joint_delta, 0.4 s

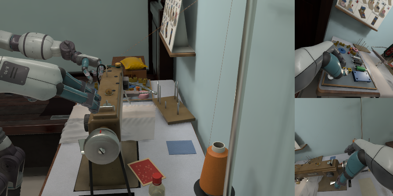R joints 11 32 32 112 71 -84 21, 552 -452 306, 12 70 -71, 98 -18 0, 119, tips 21 -14 152, 30 130 154, 6 130 155. L joints -22 34 14 109 94 -34 1, 438 359 57, 25 -80 -54, -96 -29 -1, 11, tips 21 -36 153, 23 -80 154, 8 -54 93. Torso joints 555. Base. Camera 750 -984 547, -3 91 -41, 100 3 -2

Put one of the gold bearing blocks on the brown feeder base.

Rt500500500i500500500m500500500 L512491478494483511502501t500500500i499500500m500500500 B500500500
